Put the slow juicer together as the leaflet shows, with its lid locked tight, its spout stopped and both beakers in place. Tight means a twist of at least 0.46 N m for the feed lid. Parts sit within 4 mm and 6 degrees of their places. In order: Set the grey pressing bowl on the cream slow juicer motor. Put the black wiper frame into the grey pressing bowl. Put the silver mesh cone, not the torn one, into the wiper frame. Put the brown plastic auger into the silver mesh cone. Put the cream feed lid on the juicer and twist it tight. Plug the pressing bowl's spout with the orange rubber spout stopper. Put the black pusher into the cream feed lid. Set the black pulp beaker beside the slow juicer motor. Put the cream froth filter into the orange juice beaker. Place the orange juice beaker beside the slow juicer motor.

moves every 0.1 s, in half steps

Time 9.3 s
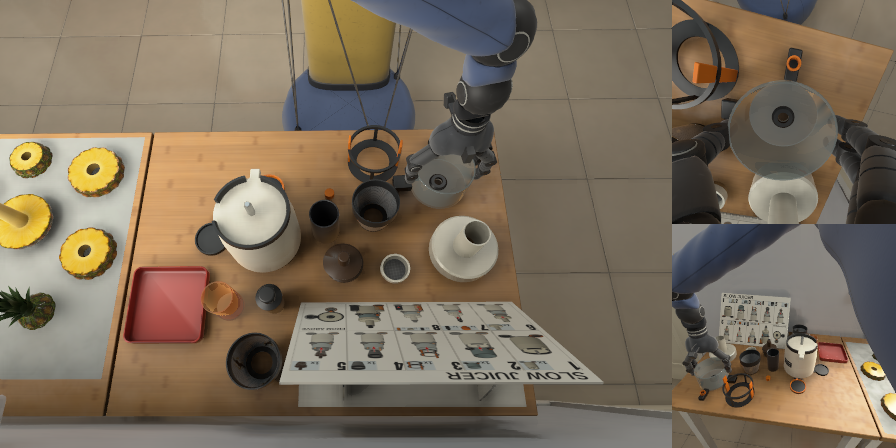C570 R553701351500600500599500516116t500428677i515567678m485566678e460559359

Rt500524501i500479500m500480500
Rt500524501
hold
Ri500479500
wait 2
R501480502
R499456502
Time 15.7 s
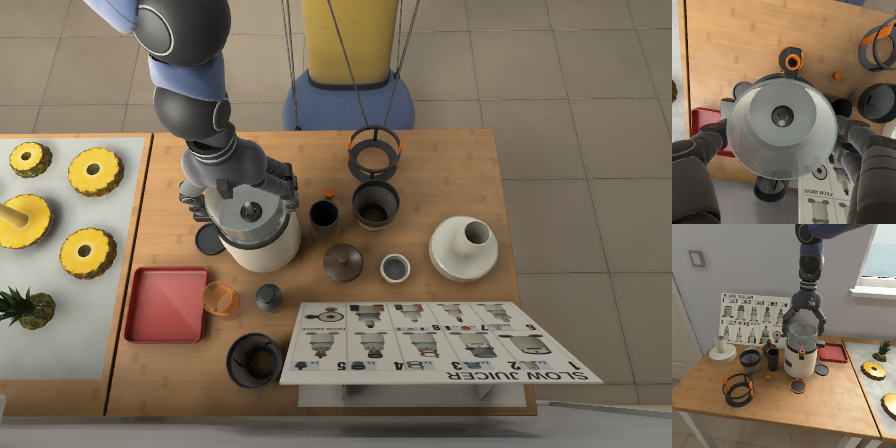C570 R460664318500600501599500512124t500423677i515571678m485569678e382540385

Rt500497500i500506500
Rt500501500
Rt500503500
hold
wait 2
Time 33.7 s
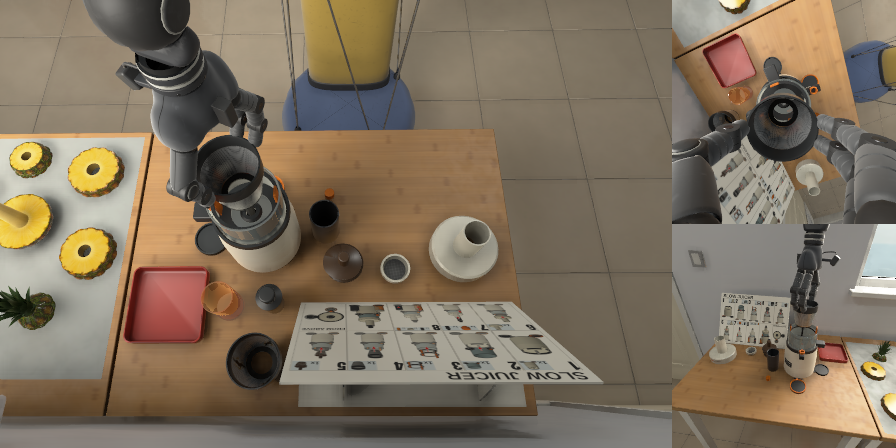C570 R460631318500600500543500590085t500443677i515551678m485551678e389516400

hold
hold
R499512504
R498528508499500502500e482530483
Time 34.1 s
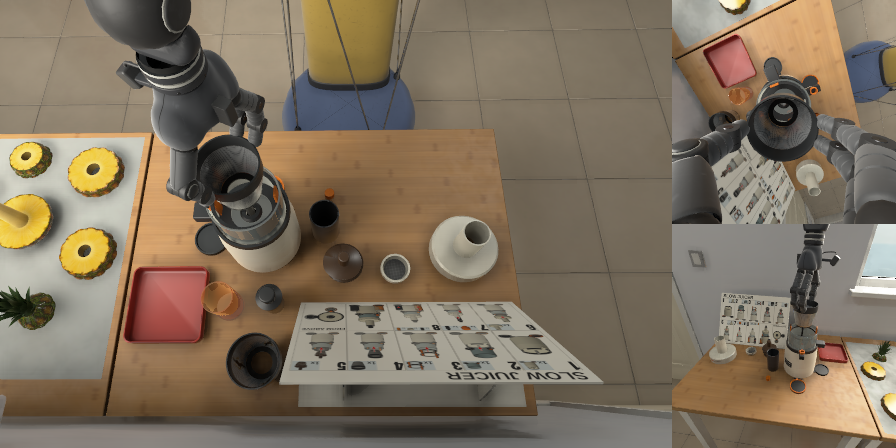C570 R460631318500600500543500590085t500443677i515551678m485551678e389516400

R500544508e475550472
R503552503e480550469
R504554501
R506550500
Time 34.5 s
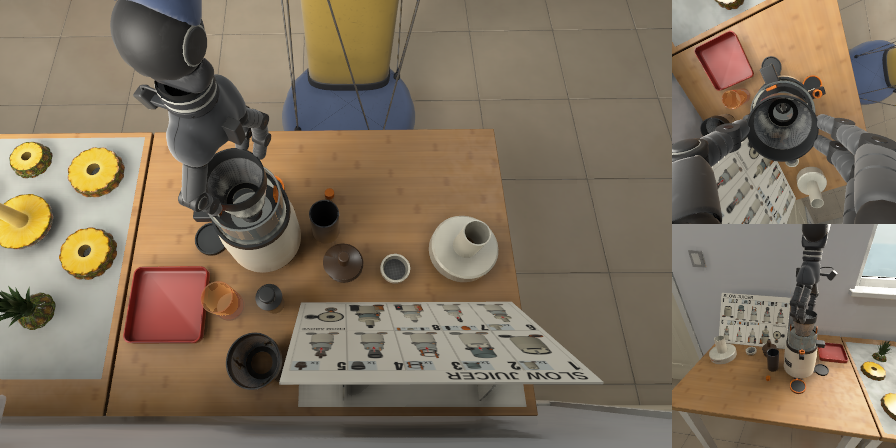C570 R460641319500600500543500590085t500443677i515551678m485551678e386524394

R504544501
R503536503
R501526502498500499500
R501520504
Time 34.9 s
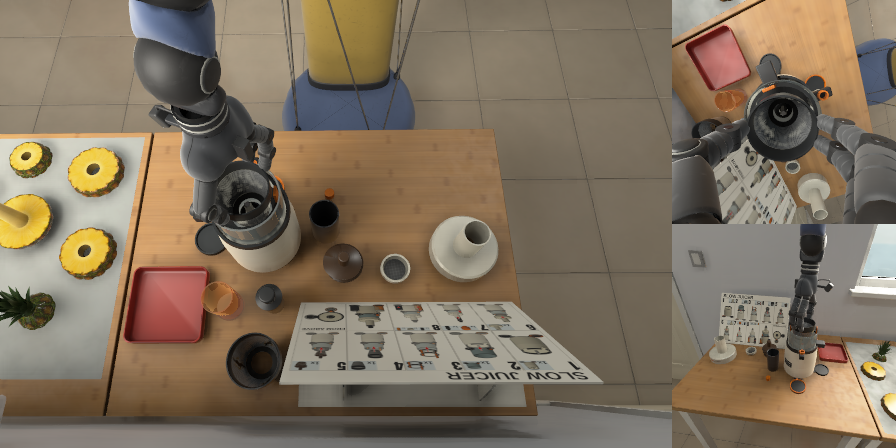C570 R460651319499600500543500590085t500443677i515551678m485551678e385529391

R499514504
R499512502
R501506502
hold
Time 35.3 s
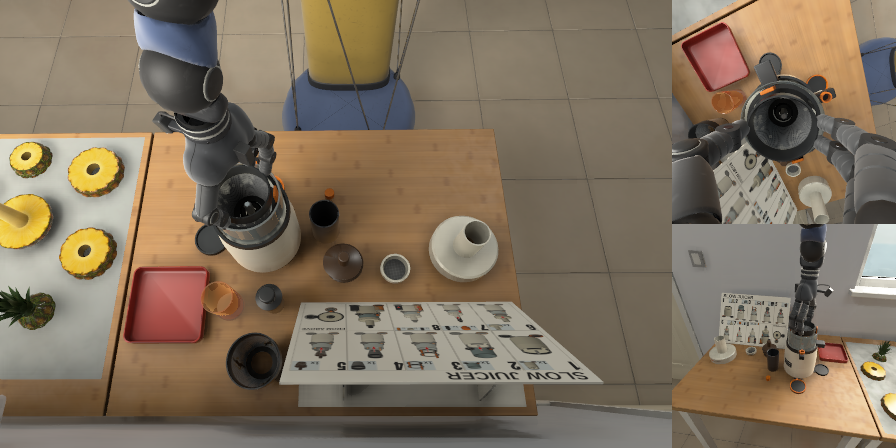C570 R460654319500600500543501590085t500443677i515551678m485551678e384531390

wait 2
Rt500507500i500494500m500494500
R501494502t500501500i500499500m500499500
Rt500498500i500502500m500502500
Rt500497500i500503500m500503500
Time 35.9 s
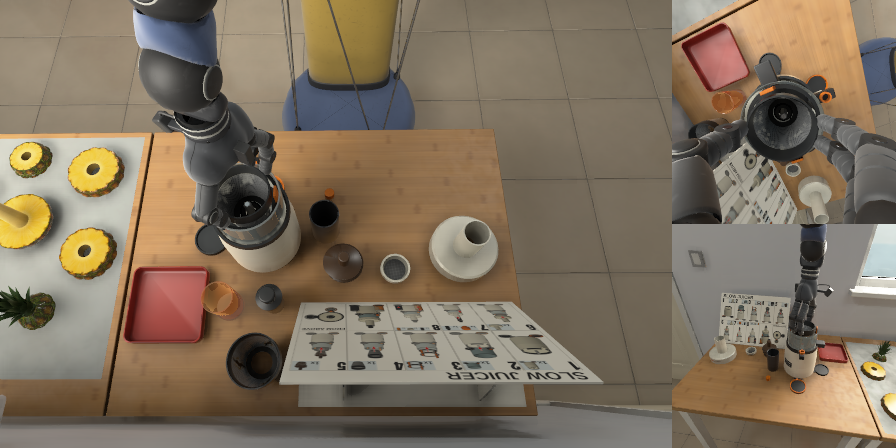C570 R460654319500600499543501590087t500442677i515551678m485551678e384531391

Rt500497500i500504500m500504500
hold
R502494501t500499500i500504500m500504500e504498499
R502478501t500502500e505490505
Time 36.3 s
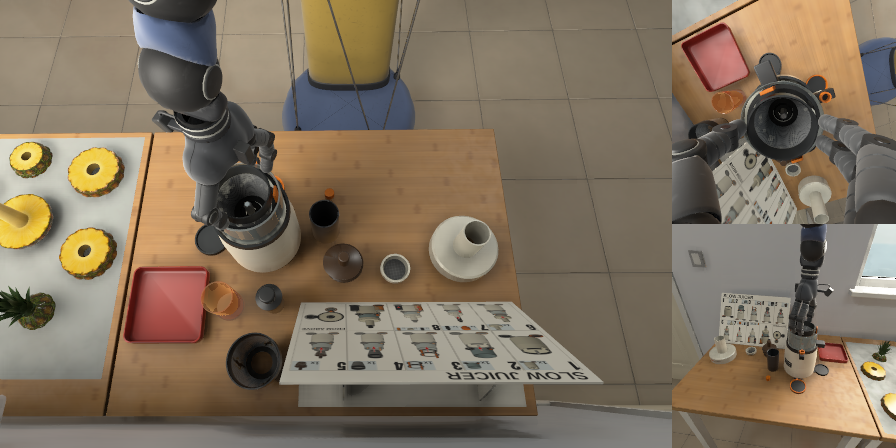C570 R460654319500600499543501590094t500439677i515555678m485555678e384530391

R506458500t500505500i500500499m500500499e506482508
R521444493t500505500i500497500m500497500e519478505
R541442487i500497500m500497500e539478494
R567464475t500504500i500495500m500495500e561490475
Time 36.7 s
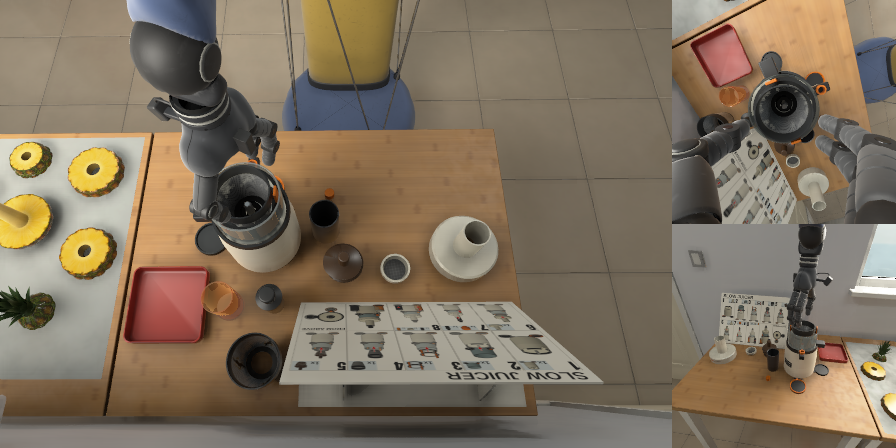C570 R463644317500600499543501590089t500443677i515554678m485554678e388525392

R586490466t500507500i500495500m500495500e576502459
R593526464t500509500i500495500m500495500e582522446
R593548466i500492500m500492500e576536442
R584568467501500498500t500501500i500499500m500499500e568548442
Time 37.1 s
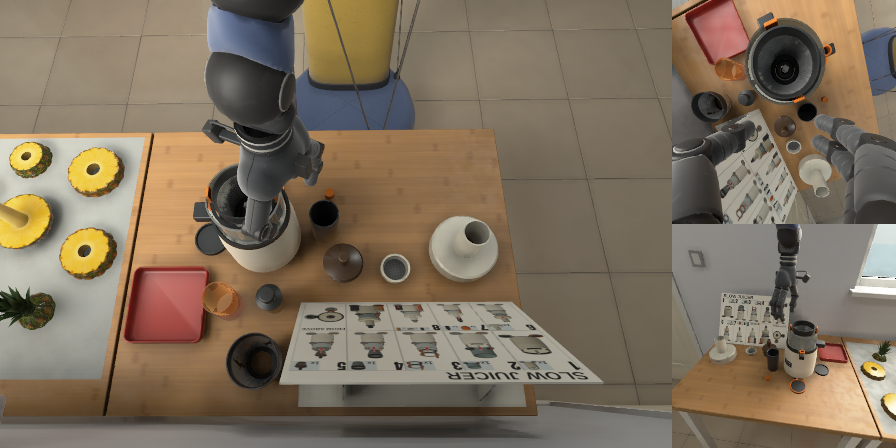C570 R479646310499600500543500590077t500450677i515550678m485550678e405528382

R575580469t500503500i500496500m500496500
R567588475t500503500i500497500m500497500
R564592480t500512500i500488500m500488500
R549590487t500512500i500488500m500488500
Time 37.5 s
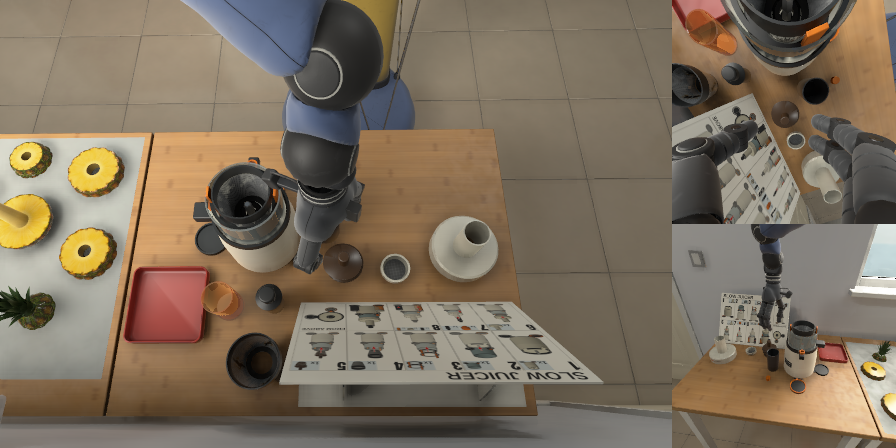C570 R496665303500600501543499590065t500456677i515543678m485544678e418540371

R535584493t500501500i500499500m500499500e530556467
R519562497t500506499i500495499m500495499
R508540500t500502500i500499500m500499500
R504518501t500509499i500493499m500493499
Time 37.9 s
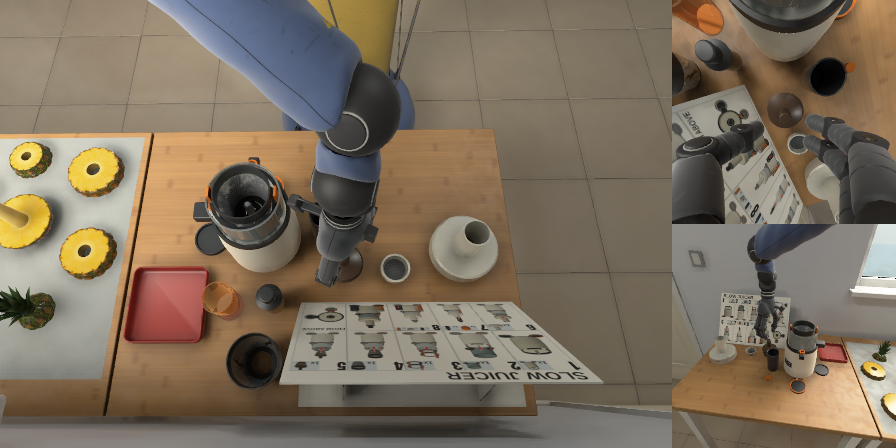C570 R501680301500600501543499590050t500464676i515536678m485536678e422548366

Rt500511498i500491499m500491499
Rt500501500i500499500m500499500
Rt500497501i500500501m500500501
R501500502
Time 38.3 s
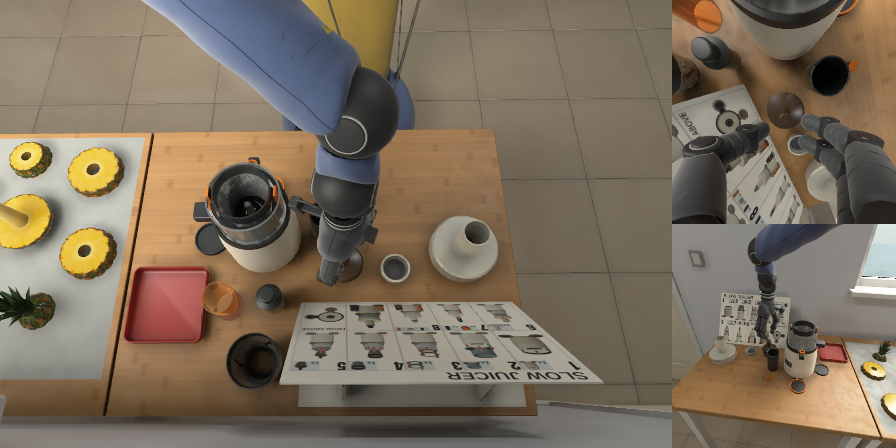C570 R501680301500600500543500590041t500468676i515532678m485532678e422549365

R499512502
R496526501
R496542501
R498548501
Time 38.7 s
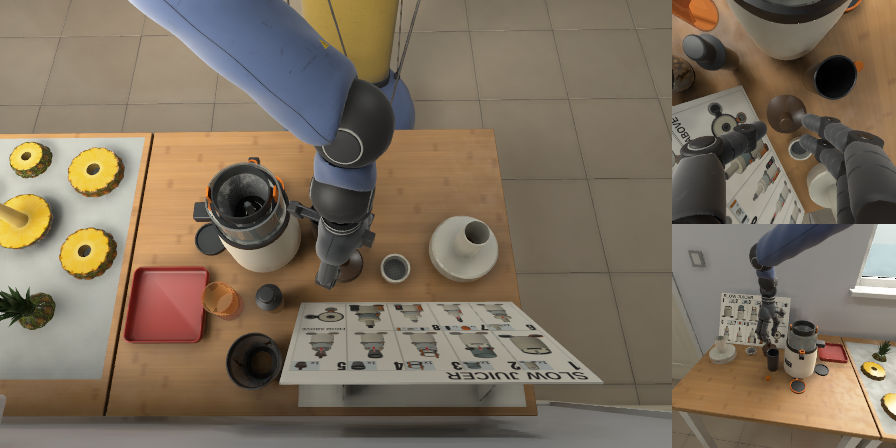C570 R500686301500600500543500590044t500466677i515533678m485533678e422552364

R501542502
R503528503
R504512501
hold
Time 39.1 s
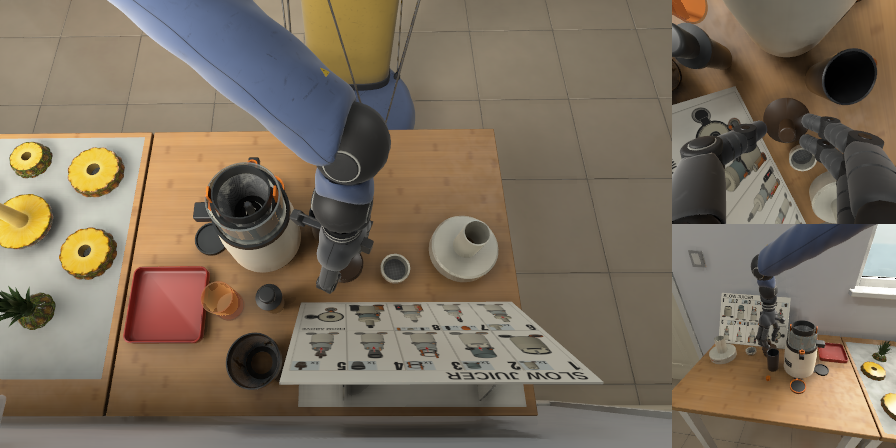C570 R500693301500600500543500590044t500466677i515533678m485533678e422557362

hold
R501498502t500505500i500495500m500495500
Ri500494500m500494500
Rt500506500
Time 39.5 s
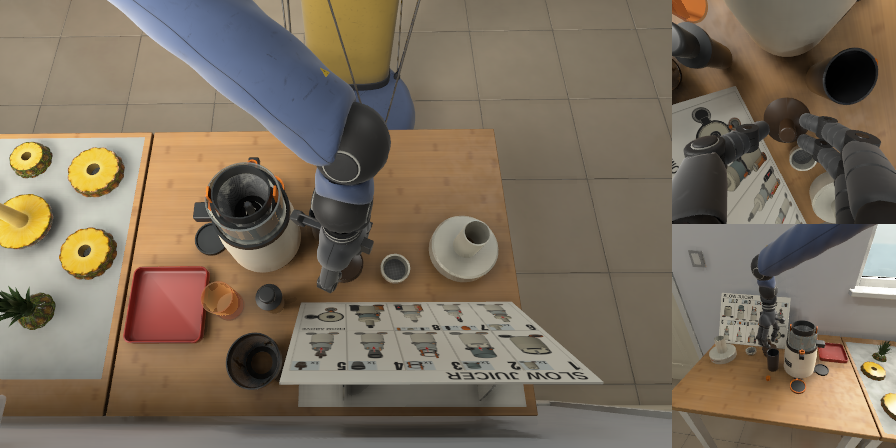C570 R500693301500600500543500590036t500470677i515528678m485529678e422557362

Rt500505500i500494500m500494500
Rt500505500i500494500m500494500
Rt500505500i500494500m500494500
Rt500505500i500494500m500494500
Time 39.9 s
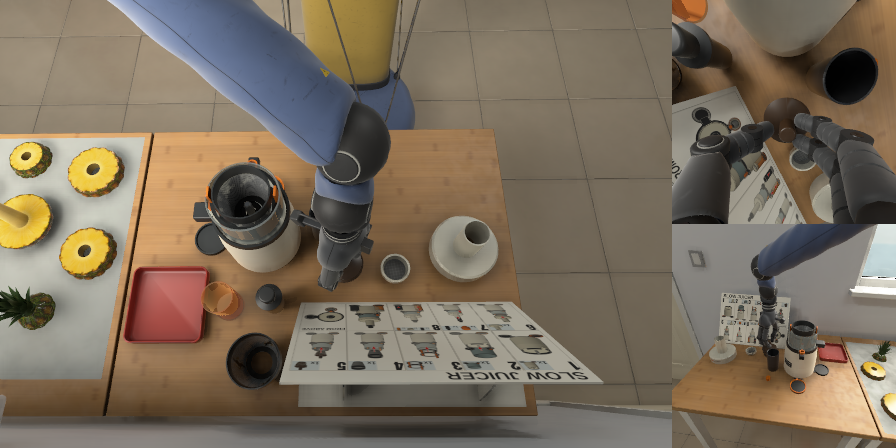C570 R500693301500600500543500590025t500475677i515523678m485523678e422557362

Rt500505500i500494500m500494500
Rt500505500i500494500m500494500
Rt500505500i500494500m500494500
Rt500505500i500494500m500494500
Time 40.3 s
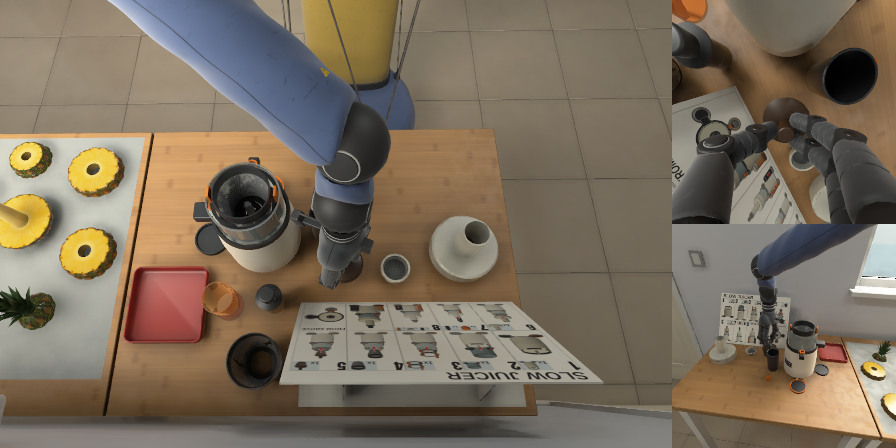C570 R500693301500600500543500590012t500481677i515516679m485516679e422557362

Rt500501499i500498499m500498499
Rt500505498i500495498m500495498
Rt500511495i500492496m500492496
Rt500514494i500490496m500490496
Ri500490496m500490496
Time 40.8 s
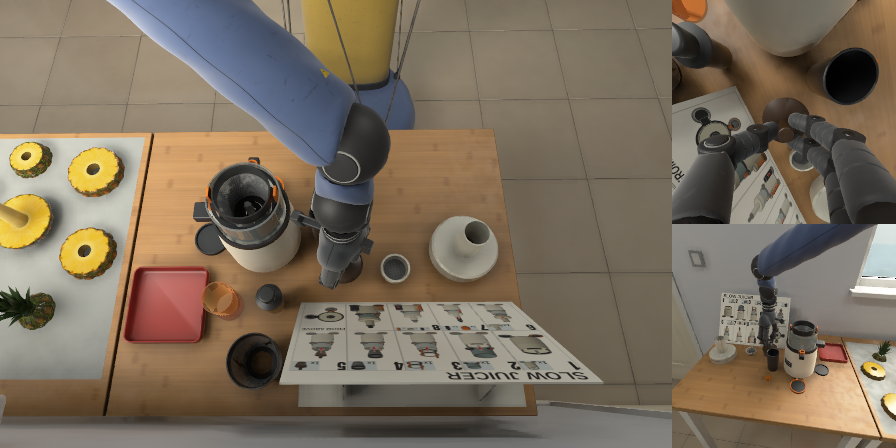C570 R500693301500600500543500590010t500483676i515515678m485515678e422557362

Rt500513495i500489496m500490496
hold
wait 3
R501494502
hold
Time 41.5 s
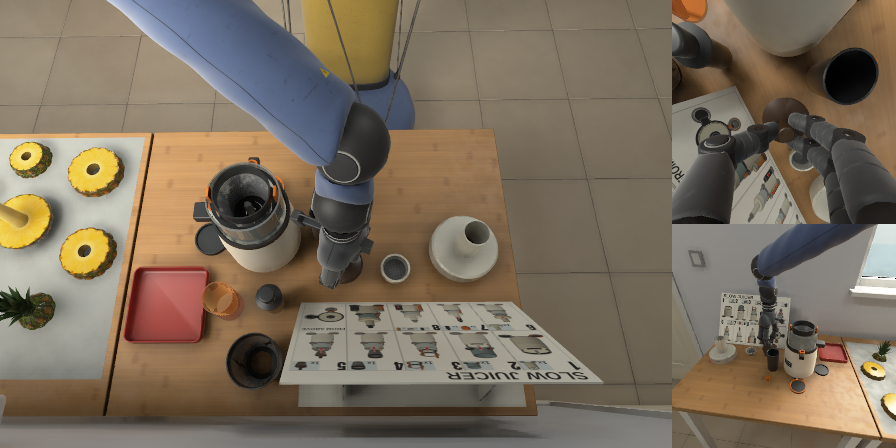C570 R500693301500600500543500590009t500483676i515515678m485515678e422557362

hold
hold
R499478502e503488503
R499456502
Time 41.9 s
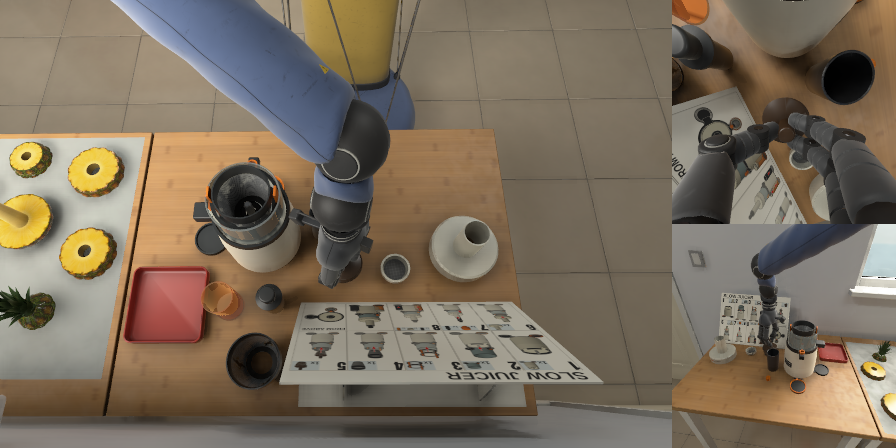C570 R500690301500600500543500590009t500483676i515515678m485515678e422556362

R498422501
R493400504
R485384502500502500500e487438532
R481380503e488436534
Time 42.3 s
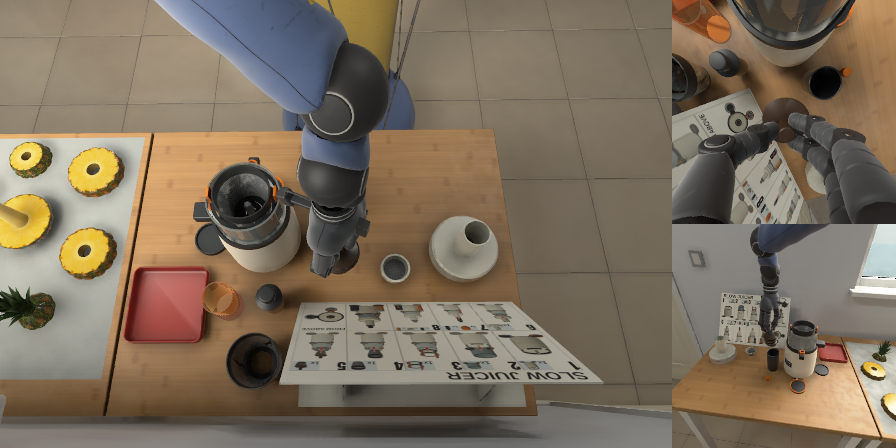C570 R498673301500600500543500590009t500483676i515515678m485515678e419544368

R480380505e488438534
R479380507e488440536
R478386506502502501500e490444537
R473390507502504501500e492448537
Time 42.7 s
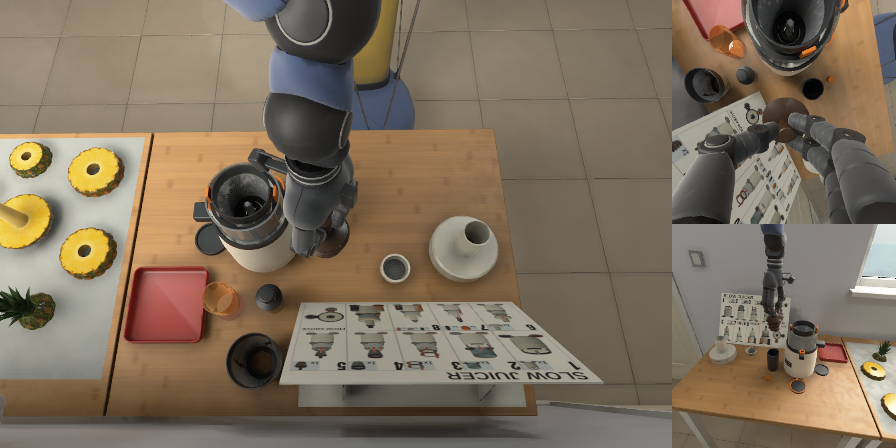C570 R493649302501600500544500590009t500483676i515515678m485515678e415530377

R468392512
R455394519
R439408526499502502500
R422426534
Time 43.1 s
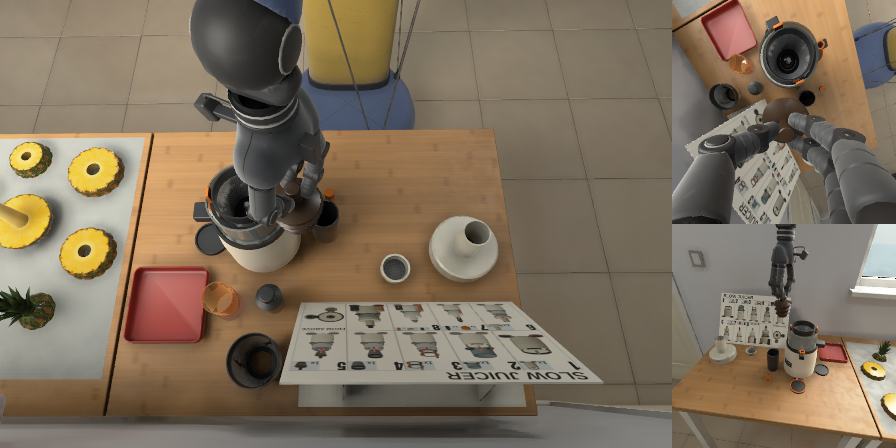C570 R481627306501600499546501589009t500483676i515515678m485515678e408520387

R413448544502502501500e432472550
R412470548502502501500e426482548
R419502546e428502534
R433528539e436518521
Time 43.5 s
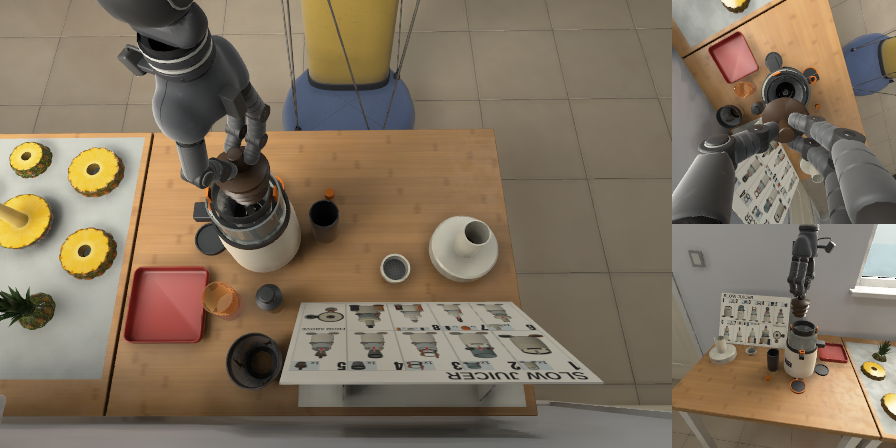C570 R463623316501600499547500589009t500483676i515515678m485515678e392516398

R458538524
R480530511
R496514505
hold
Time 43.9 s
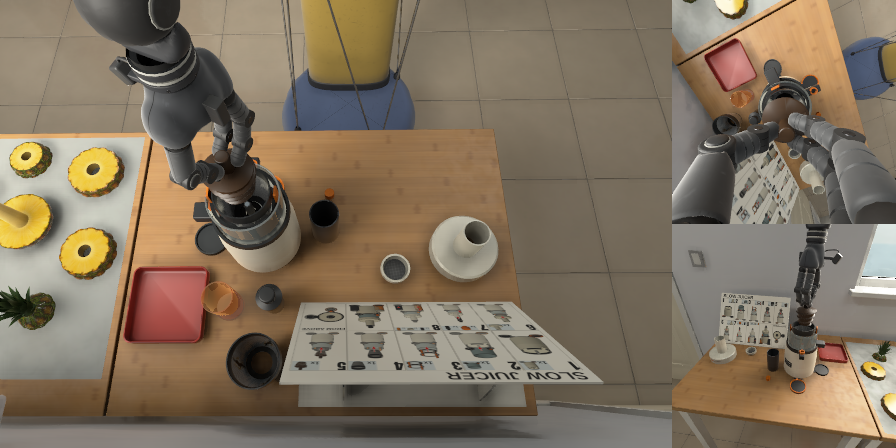C570 R459629318500600500547500588009t500483676i515515678m485515678e386519399

hold
hold
R502510501502500499500
R501526498504498499500
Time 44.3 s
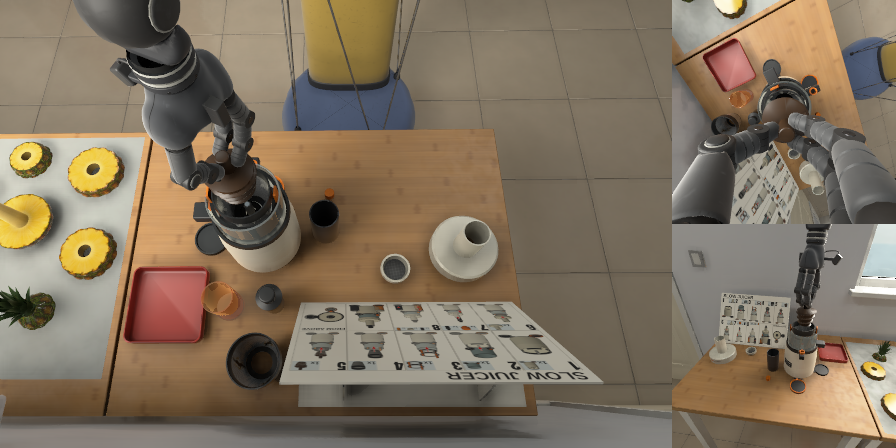C570 R459631318501600501547499589009t500483676i515515678m485515678e386520398

R501542498504498499500
R502546501
R503550503e493528481
R503546503e495526482
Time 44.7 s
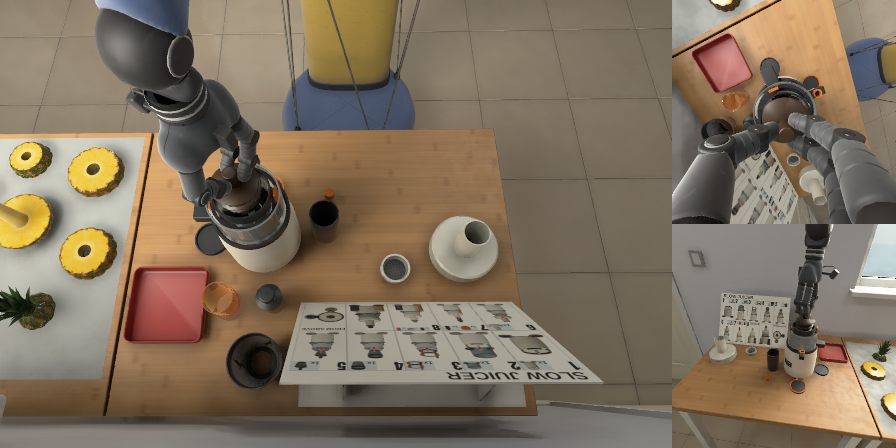C570 R459642318501600503546497589009t500483676i515515678m485515678e385525394

R504538501e497524482
R502528501e496520486
R502520501e496516491
R503518503e496516491
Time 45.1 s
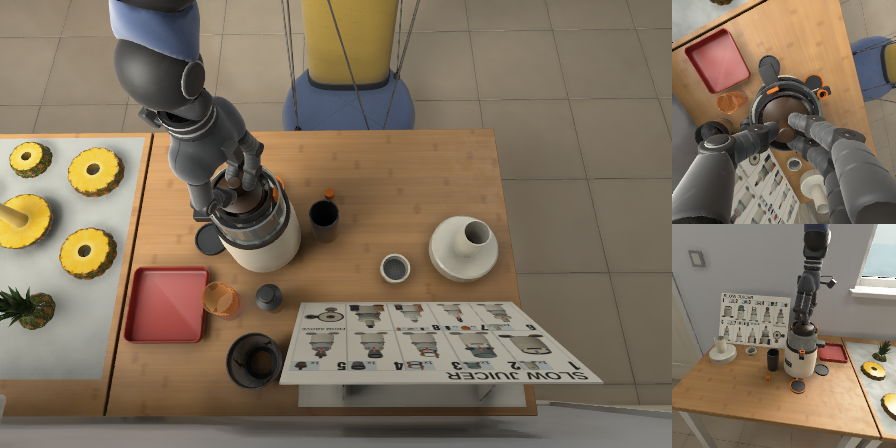C570 R459648317501600503546497589009t500483676i515515678m485515678e385528392

R503518503e496516491
R503516503e496514491
R501514504e496514493
R499512504e495512495
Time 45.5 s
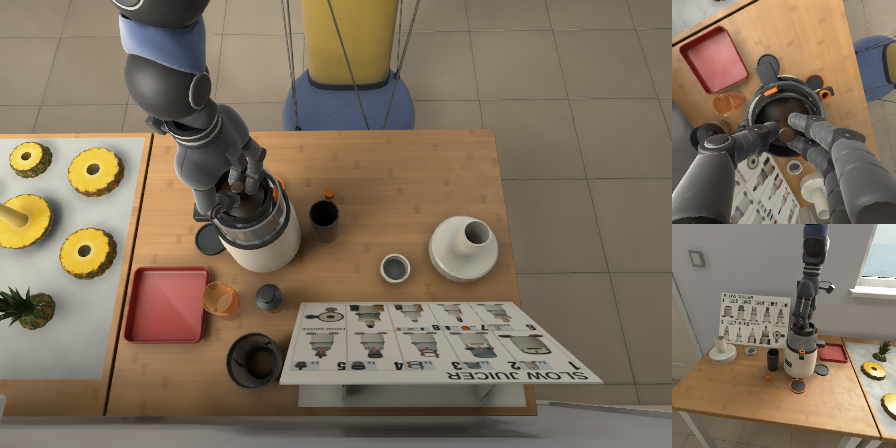C570 R459652318501600503546497589009t500483676i515515678m485515678e384530390

R499506502498500499500
hold
hold
R502496501
hold
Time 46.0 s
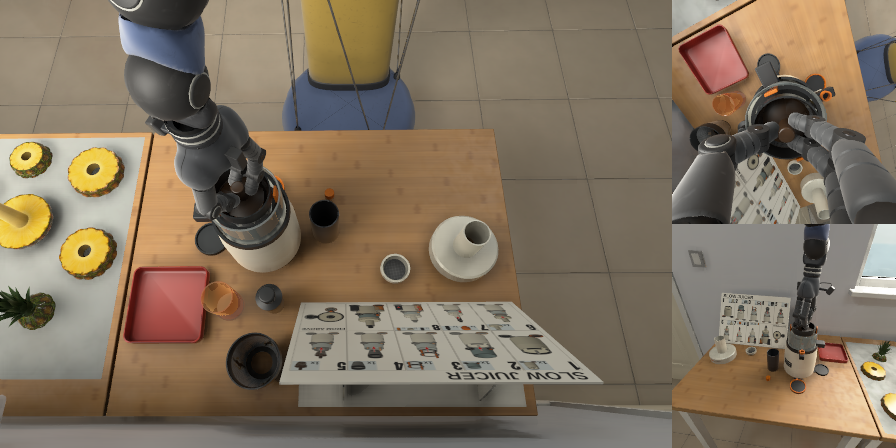C570 R459653318501600502546497589009t500483676i515515678m485515678e384531391

hold
hold
R501496502
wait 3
Rt500511496
Rt500505498i500495498m500495498
Rt500499500i500501500m500501500
Rt500499500i500502500m500502500
Rt500497500i500503500m500503500
Rt500496500i500504500m500504500
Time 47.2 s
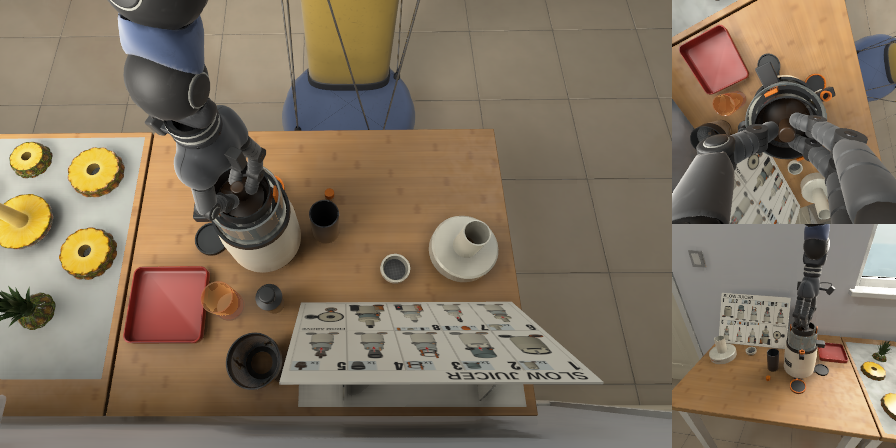C570 R459652318501600502546498589012t500482676i515517678m485516678e384531391

Rt500491500i500510500m500510500
Rt500492500i500512500m500512500
Rt500494500
Rt500497500i500504500m500504500
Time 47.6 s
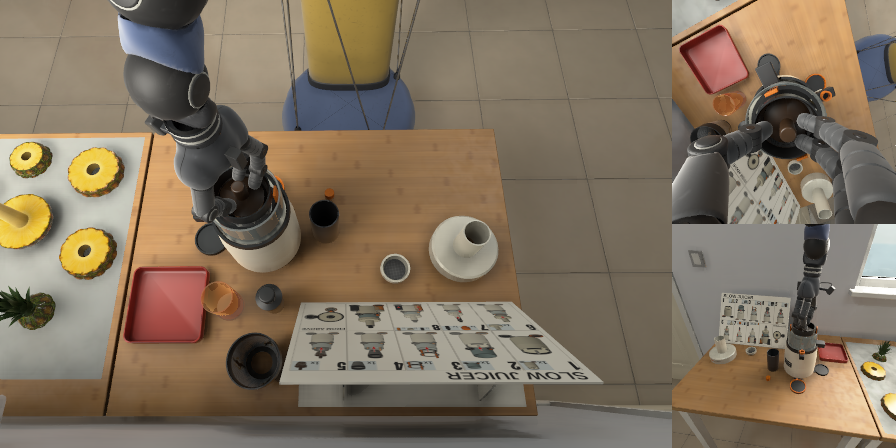C570 R459652318501600502546498589033t500473676i515528678m485528678e384531391

hold
Ri500499500m500499500
hold
Ri500499500m500499500
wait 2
R501488502
R498474501t500499500
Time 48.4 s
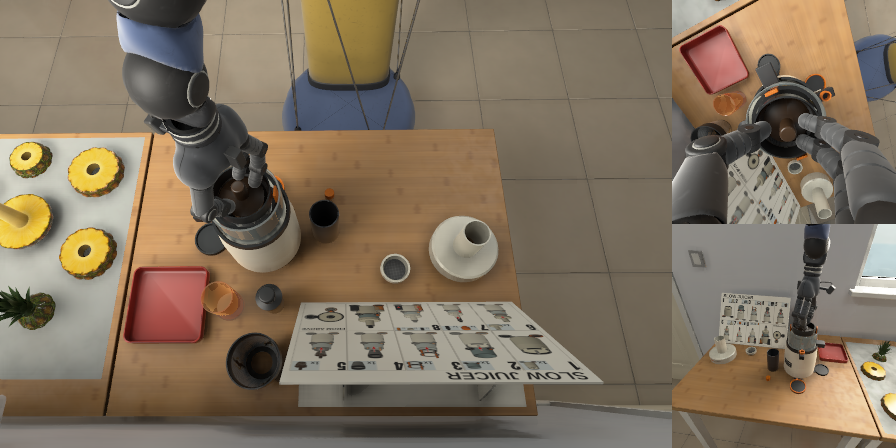C570 R459652318501600502546497589034t500472676i515528678m485528678e384531391

R502454501
R512438501i500501500m500501500
R539436501t500497500i500503500m500503500
R568448500499498502500t500499500i500501500m500501500e557472489
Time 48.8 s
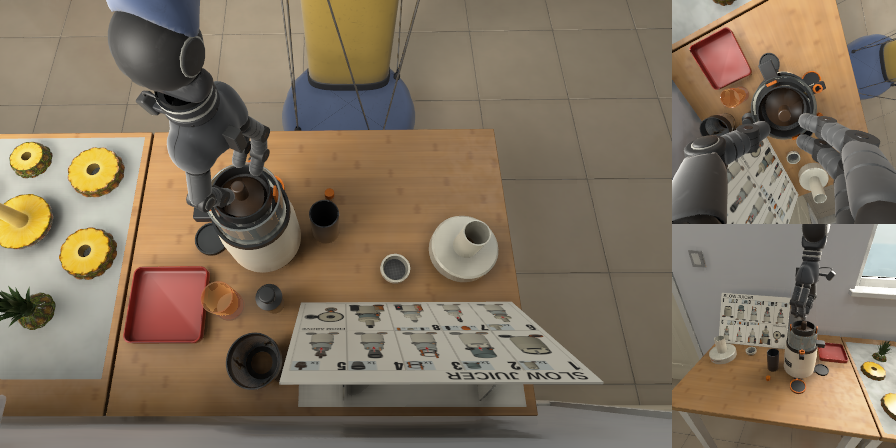C570 R463640317502600502546498589037t500470676i515529678m485529678e386526393

R594468499499496502500t500496500i500504500m500504500e573480477
R606488501500496500500t500499500i500501500m500501500e573494469
R608504501500496500500t500495500i500505500m500505500
R606510499500496500500t500499500i500501500m500501500
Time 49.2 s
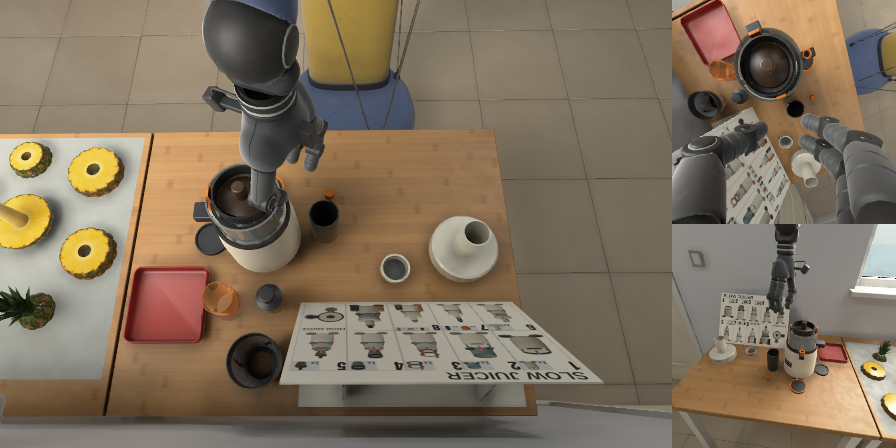C570 R484638316501600502543498590043t500466677i515532678m485532678e401523387

R611516498t500495500i500505500m500505500
R614520501498496499500t500499500i500501500m500501500e584516459
R614524501498496499500t500494500i500506500m500506500e587516464
R612528500498496499500t500499500i500501500m500501500e587522464
